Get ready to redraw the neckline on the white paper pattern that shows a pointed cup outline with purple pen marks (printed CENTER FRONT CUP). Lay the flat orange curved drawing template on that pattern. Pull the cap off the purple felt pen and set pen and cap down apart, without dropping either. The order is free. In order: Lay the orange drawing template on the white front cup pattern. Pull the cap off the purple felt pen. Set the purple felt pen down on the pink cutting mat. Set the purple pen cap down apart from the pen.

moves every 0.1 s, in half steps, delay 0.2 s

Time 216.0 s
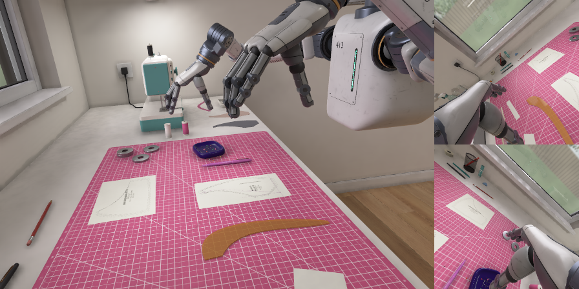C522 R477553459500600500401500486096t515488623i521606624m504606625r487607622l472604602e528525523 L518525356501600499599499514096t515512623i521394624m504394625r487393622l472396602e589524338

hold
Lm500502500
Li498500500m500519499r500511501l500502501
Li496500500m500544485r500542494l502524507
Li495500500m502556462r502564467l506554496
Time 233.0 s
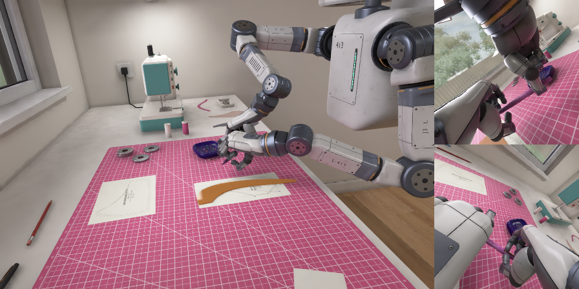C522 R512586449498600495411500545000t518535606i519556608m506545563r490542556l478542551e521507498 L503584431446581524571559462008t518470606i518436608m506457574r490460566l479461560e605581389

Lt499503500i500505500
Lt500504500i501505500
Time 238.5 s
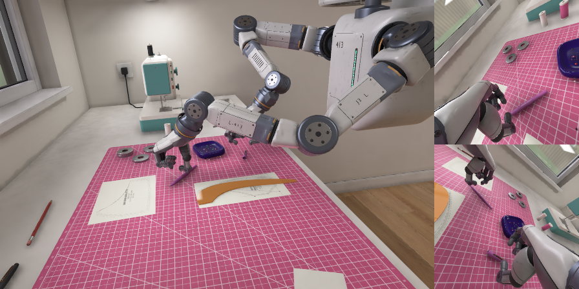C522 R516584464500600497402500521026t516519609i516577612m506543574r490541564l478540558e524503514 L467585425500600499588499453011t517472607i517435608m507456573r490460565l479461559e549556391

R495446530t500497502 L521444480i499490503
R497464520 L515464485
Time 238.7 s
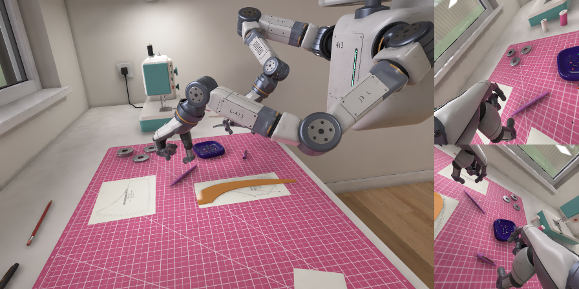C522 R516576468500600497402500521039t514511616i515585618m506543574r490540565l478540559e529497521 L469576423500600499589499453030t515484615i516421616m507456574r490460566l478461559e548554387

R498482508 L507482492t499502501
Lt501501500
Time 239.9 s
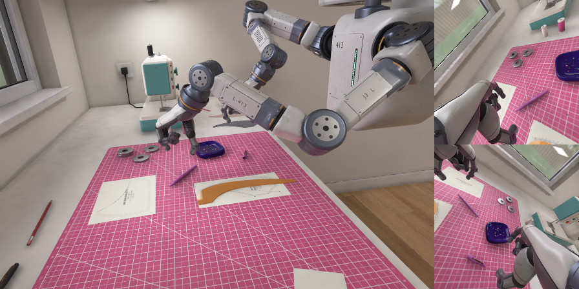C522 R515569472500600497402500521041t515509617i515586618m506543574r490540566l479539559e535491529 L472569420501600499588499453041t515492617i515414618m507456574r490460566l478461560e548551382

hold
hold
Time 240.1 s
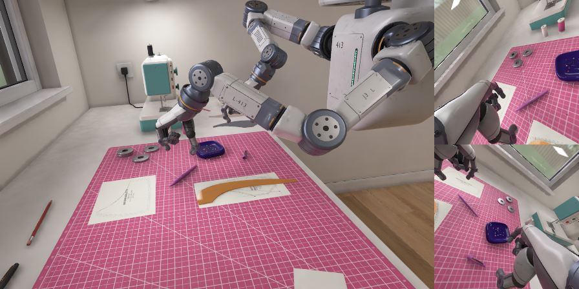C522 R515569472500600497402500521041t515509617i515586618m506543574r490540566l479539559e535491529 L472569420501600499588499453041t515492617i515414618m507456574r490460566l478461560e548551382

done
